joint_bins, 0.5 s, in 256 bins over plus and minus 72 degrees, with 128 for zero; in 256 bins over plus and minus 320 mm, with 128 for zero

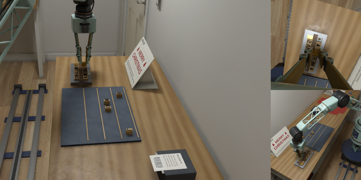R joints -14 54 62 0 66 -33, 985 233 83, -3 -1 -100, 73 -68 -1, 24. Torso joints 6. Base. Camera -247 -744 820, 77 40 -51, 50 -86 7

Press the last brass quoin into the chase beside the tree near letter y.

126 138 108 128 138 140 21 128 128 128 128
